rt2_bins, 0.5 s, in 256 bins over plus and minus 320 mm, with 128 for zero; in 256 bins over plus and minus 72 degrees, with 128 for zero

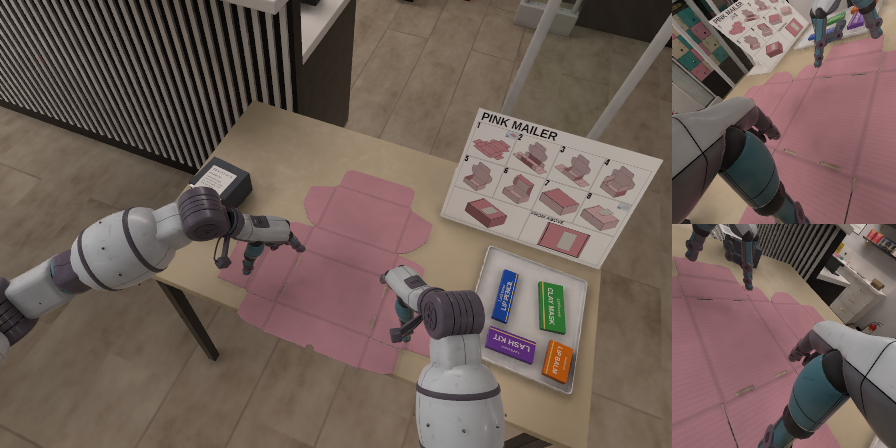R 729 -203 61, 0 4 -100, 77 64 3, 84, tips 21 -13 152, 22 129 153, 8 54 98. L 730 100 62, 0 -4 -100, -76 65 -3, 83, tips 21 14 152, 22 -125 154, 8 -54 93. Base. Camera 290 -219 993, 52 20 -83, 40 -92 3

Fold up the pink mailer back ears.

0 133 127 127 129 128 137 109 128 133 128 128 125 129 128 128 126 132 129 127 128 127 120 110 128 123 129 128 133 129 128 128 128 128 128 128
